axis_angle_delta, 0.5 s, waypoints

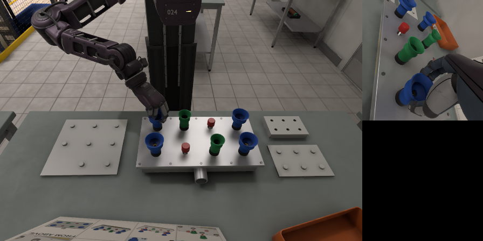R 467 -139 116, 8 0 -100, 69 72 6, 34, tips 12 16 104, 21 62 105, 4 63 105, -8 36 47, -18 36 43. Base. Camera 914 -161 583, -65 15 -74, 19 98 3

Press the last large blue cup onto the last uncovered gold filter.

position: 0.2 0.0 0.1; rotation: 0.61 -0.17 -0.77 0.1; gripper: 4.2; thumb: 0.1 -0.4 0.0; index: 0.1 0.5 0.1; middle: 0.1 0.5 0.0; ring: 0.0 0.0 0.0; little: 0.0 0.0 0.0
base: 0.0 0.0 0.0
